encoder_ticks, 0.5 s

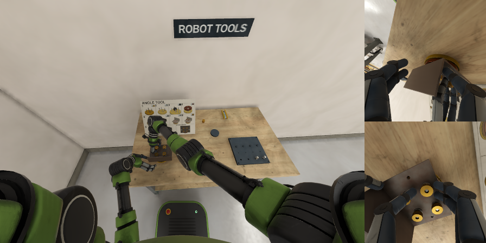R joints -38 47 32 32 -103 54, 506 187 72, 0 0 -100, 96 -27 0, 33, tips 0 -26 146, 12 25 147, -12 24 146. L joints 21 -23 121 20 -64 -148, 393 210 87, 17 -61 -77, 76 58 -29, 69, tips 0 44 145, 12 -42 146, -12 -42 147. Torso joints 707. Base. Head 0 52. Camera 109 2 887, 62 0 -79, 0 -100 0
1613,2580,2412,2414,876,2663,33,0,-26,146,12,25,147,-12,24,146,2284,1789,3425,2272,1315,361,69,0,44,145,12,-42,146,-12,-42,147,707,0,0,2048,2049,2635

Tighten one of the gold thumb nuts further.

1614,2583,2402,2414,882,2659,24,0,-21,146,12,20,147,-12,19,146,2284,1789,3425,2272,1315,361,69,0,43,146,12,-43,147,-12,-43,147,707,0,0,2048,2048,2635
